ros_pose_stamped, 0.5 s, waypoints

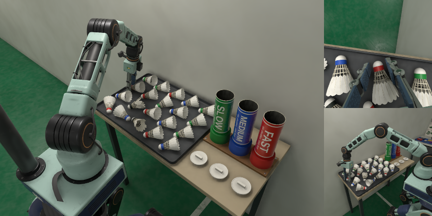R 594 304 32, -5 20 -98, 97 24 0, 42. Camera -214 -517 845, 60 46 -66, 56 -82 -6
pose: {position: {x: 0.5942, y: 0.3041, z: 0.0318}, orientation: {x: -0.614, y: -0.782, z: -0.065, w: 0.082}}
gripper: {position: 0.0416}

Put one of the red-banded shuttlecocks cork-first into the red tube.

pose: {position: {x: 0.5942, y: 0.3041, z: 0.0321}, orientation: {x: -0.610, y: -0.785, z: -0.064, w: 0.083}}
gripper: {position: 0.0206}
